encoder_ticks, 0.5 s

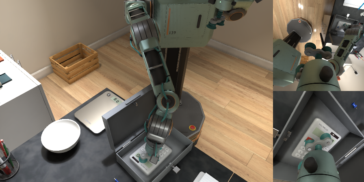R joints 105 -3 16 54 36 -44 155, 700 -221 25, 5 -17 -98, 7 -98 17, 0. L joints 155 2 57 81 62 -70 30, 461 8 441, -1 -12 -99, 62 -78 8, 40. Torso joints 581. Camera 1146 -286 794, -73 3 -68, 5 100 0
3239,2019,2233,2658,2455,1552,3813,0,3807,2066,2702,2969,2758,1247,2394,40,581

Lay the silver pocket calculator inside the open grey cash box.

3237,2020,2235,2657,2455,1553,3815,40,3807,2067,2703,2970,2758,1247,2394,40,580
